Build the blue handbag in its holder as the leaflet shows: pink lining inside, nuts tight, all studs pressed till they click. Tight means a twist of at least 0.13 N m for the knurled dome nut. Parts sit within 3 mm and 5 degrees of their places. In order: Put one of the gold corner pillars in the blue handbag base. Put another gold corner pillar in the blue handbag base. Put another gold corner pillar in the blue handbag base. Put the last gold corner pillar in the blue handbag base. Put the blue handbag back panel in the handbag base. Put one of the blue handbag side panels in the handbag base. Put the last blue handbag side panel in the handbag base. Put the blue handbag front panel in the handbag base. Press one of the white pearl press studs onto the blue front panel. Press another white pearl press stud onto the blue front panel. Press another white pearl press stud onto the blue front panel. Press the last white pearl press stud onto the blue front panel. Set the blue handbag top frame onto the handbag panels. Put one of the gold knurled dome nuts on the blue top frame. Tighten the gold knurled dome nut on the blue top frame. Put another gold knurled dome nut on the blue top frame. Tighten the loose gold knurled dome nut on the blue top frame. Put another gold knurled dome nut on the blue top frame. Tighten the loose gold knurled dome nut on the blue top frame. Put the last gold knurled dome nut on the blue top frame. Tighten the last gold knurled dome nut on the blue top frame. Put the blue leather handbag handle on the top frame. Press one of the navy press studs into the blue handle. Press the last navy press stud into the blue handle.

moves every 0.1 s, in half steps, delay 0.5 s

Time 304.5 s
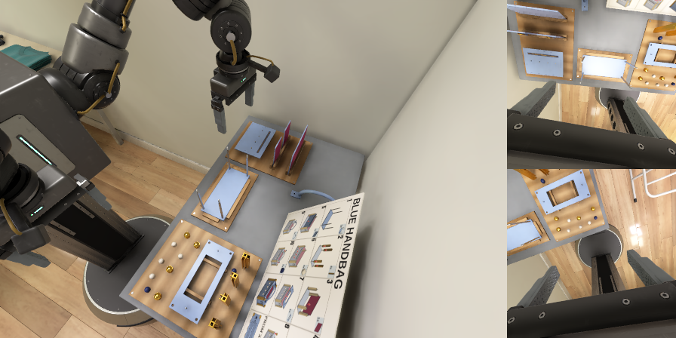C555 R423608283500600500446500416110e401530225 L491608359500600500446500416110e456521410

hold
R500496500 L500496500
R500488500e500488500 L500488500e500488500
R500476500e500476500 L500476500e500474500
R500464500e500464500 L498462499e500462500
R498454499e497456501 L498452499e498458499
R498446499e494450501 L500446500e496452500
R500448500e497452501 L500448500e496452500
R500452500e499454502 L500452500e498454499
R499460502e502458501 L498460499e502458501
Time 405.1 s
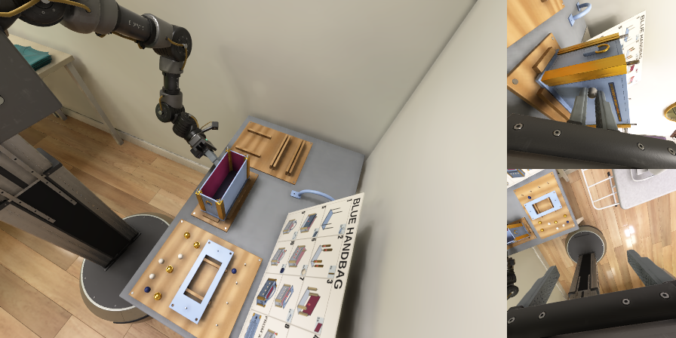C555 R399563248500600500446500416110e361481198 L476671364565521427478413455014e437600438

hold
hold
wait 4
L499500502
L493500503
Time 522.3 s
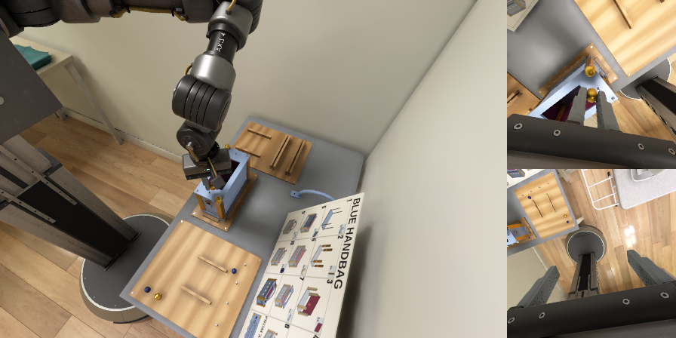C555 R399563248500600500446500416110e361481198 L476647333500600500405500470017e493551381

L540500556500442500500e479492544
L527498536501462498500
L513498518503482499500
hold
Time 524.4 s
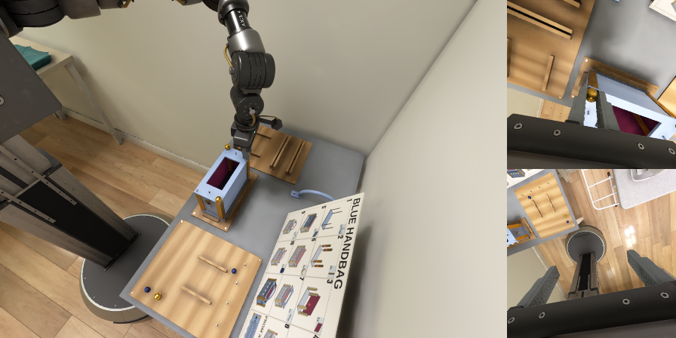C555 R399563248500600500446500416110e361481198 L498654365500600500461500408017e483553415

L502504501501630498500
L502504501501628498500
L502504501501630498500
L503504499501630498500
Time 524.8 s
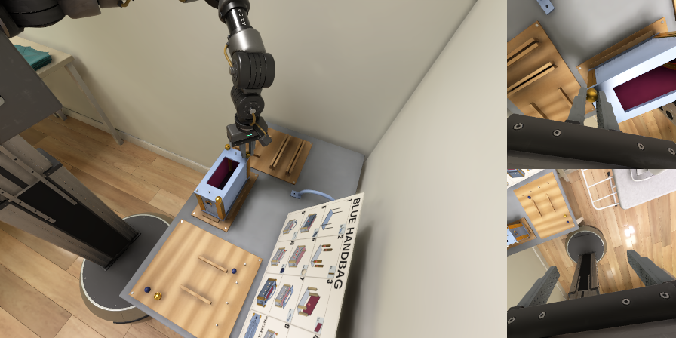C555 R399563248500600500446500416110e361481198 L498654365500600499401500483017e483551414

L503504499500628500500
L503504499500628500500
L503504499501628498500
L503504499501630498500e499504502
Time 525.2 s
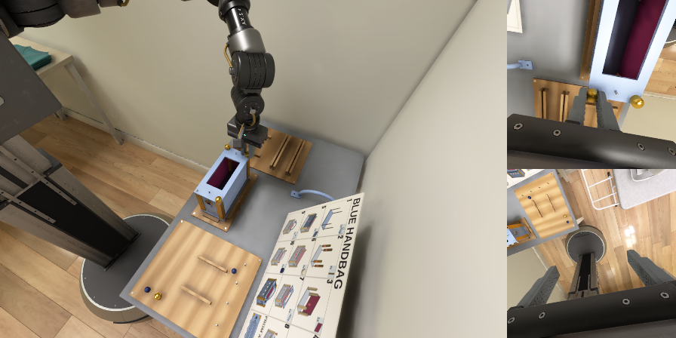C555 R399563248500600500446500416110e361481198 L498654365500600500426500567017e484549413

L501504498501630498500
L501504498500630500500
L501504498500628500500
L501504498500630500500e499504502
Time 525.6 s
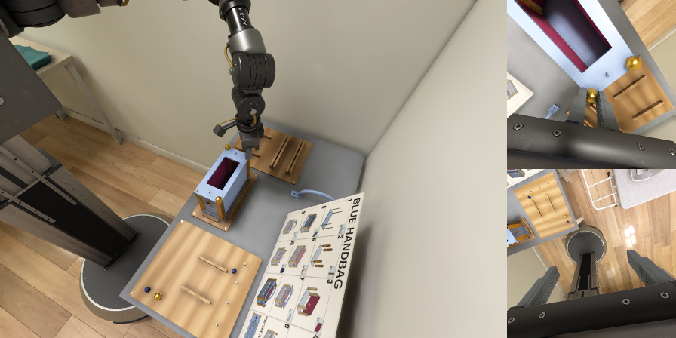C555 R399563248500600500446500416110e361481198 L498654365500600500494500600017e484549412

L498504499500628500500
L498504499500628500500
L498504499500628500500
L498504499500628500500e499502502
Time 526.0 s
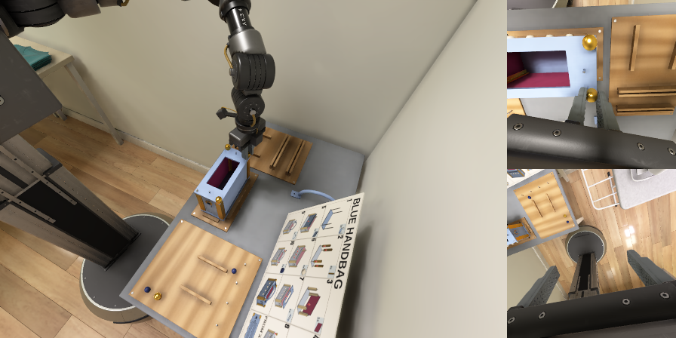C555 R399563248500600500446500416110e361481198 L498654365500600500574500567017e485549412

L498504499500628500500
L500504500500612500515
L500502500500530500508
L502502501499440502500
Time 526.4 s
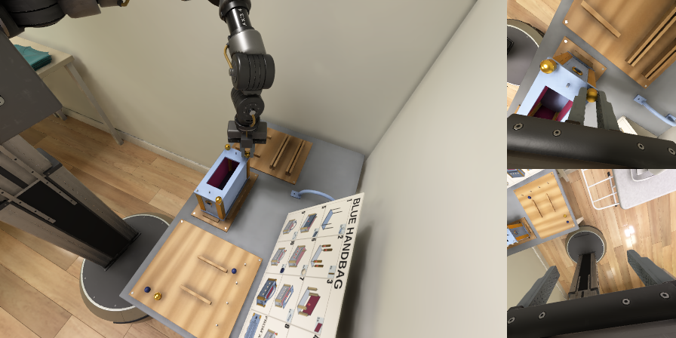C555 R399563248500600500446500416110e361481198 L498654365500600500597500474017e485548412

L502498501499386502500
L501498503500374500500e498506503
L500498500500374500500
L498500499500372500500
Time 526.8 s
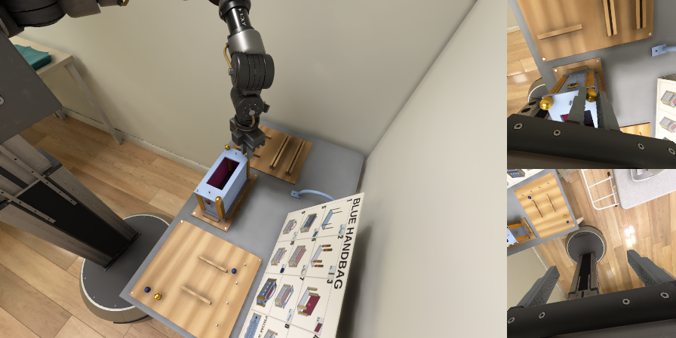C555 R399563248500600500446500416110e361481198 L498655365500600500559500419025e485549412

L500500500500372500500
L500500500500372500500e498506503
L500500500500372500500
L500500500500374500500
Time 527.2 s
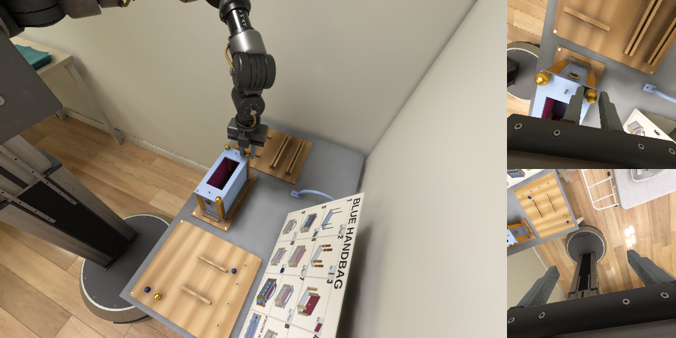C555 R399563248500600500446500416110e361481198 L498655365500600500598500481025e484550413

L500500500500372500500
L500500500500372500500e498506503
L500500500500372500500
L500500500500372500500
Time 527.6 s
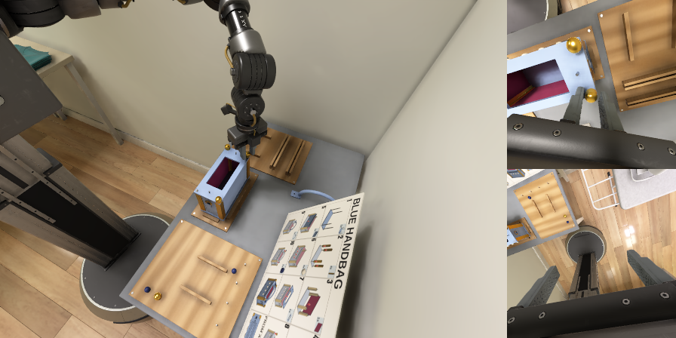C555 R399563248500600500446500416110e361481198 L498654365500600500569500573025e483552414

L498500499499372502500
L500500500499374502500e498504503
L500500500500372500500
L500500500500372500500
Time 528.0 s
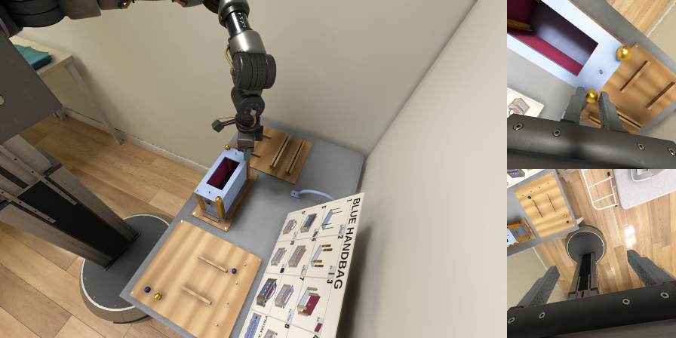C555 R399563248500600500446500416110e361481198 L498655365500600500497500600025e483554415

L498500499500372500500
L500500500500372500500e498504503
L500498500500372500500
L500500500499372502500
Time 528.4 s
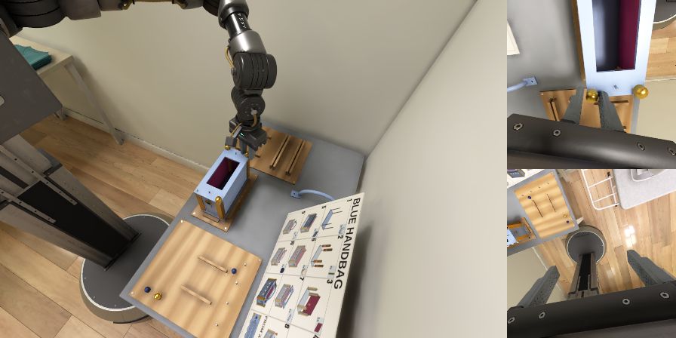C555 R399563248500600500446500416110e361481198 L498655365500600500421500561025e482555416

L498500499499372502500
L498500499499372502500e499504502
L500500500500374500500
L500500500500382500500
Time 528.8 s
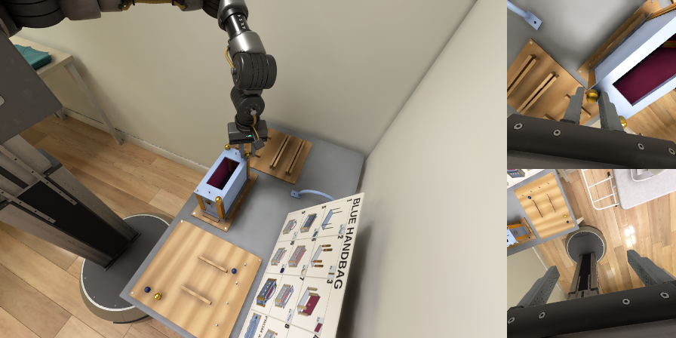C555 R399563248500600500446500416110e361481198 L498655365500600500403500476025e482557416

L500500500500422500500
hold
hold
hold
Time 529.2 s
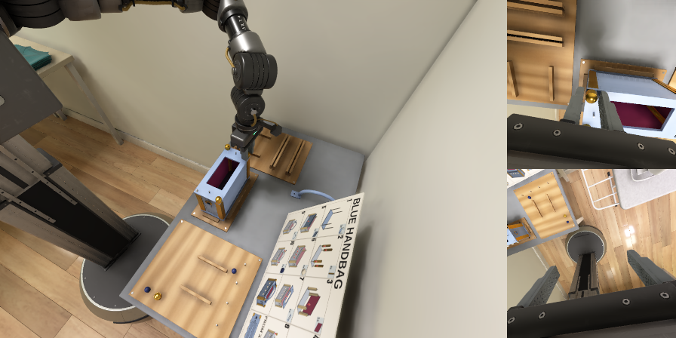C555 R399563248500600500446500416110e361481198 L498655365500600500468500405025e481558416

L498500499500550500489
L498500499500598500500e503488499
L500500500500626500500
L500498500500628500500
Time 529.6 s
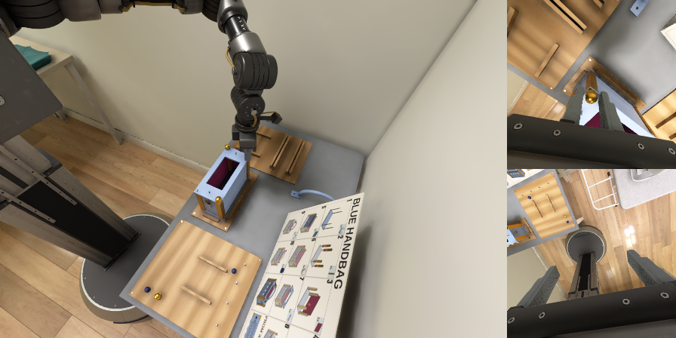C555 R399563248500600500446500416110e361481198 L498655365500600500502500400025e481559417

L500498500501628498500
L500498500501626498500
L500498500500628500496e503492495
L500498500500628500500
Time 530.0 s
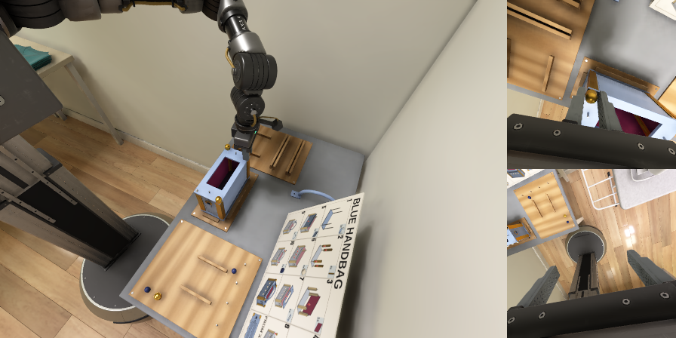C555 R399563248500600500446500416110e361481198 L498655365500600500460500408017e481559416

L502498501501628498500
L502498501501626498500e503488499
L502498501501628498500
L502498501500628500500
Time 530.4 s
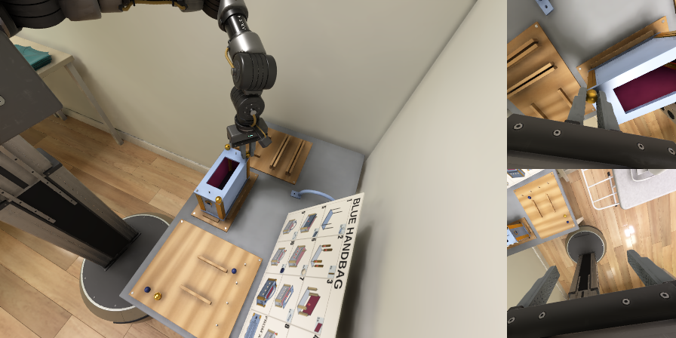C555 R399563248500600500446500416110e361481198 L498655365500600500401500484017e482557416

L502498501500628500500
L502498501498628499500e503490495
L500498500499628497500
L500498500499628497500
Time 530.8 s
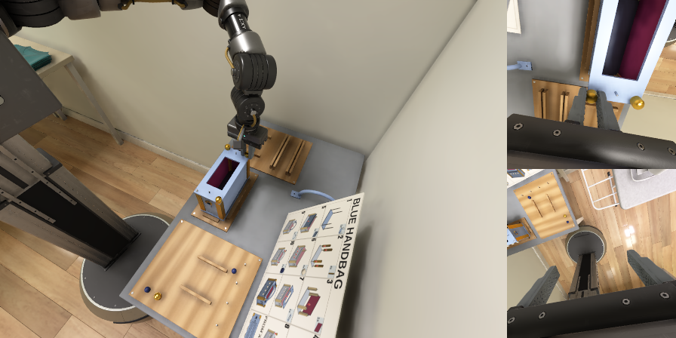C555 R399563248500600500446500416110e361481198 L498655365500600500419500558017e482556415

L500498500500628500500
L500498500500628500500e504488493
L500498500500626500500
L500498500501628498500
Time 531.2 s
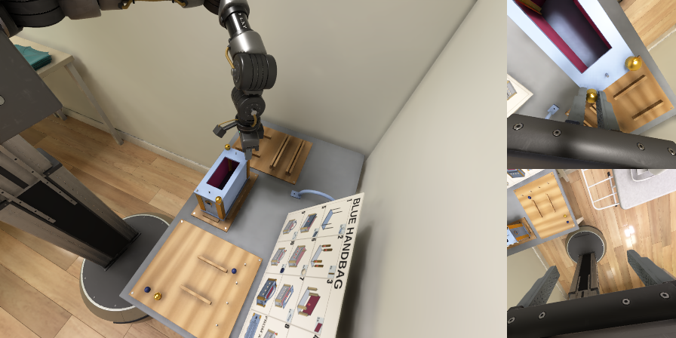C555 R399563248500600500446500416110e361481198 L498655365500600500505500600017e483554415

L500498500501628498500
L500498500500628500500
L500498500500628500500e504488493
L502498501500628500500
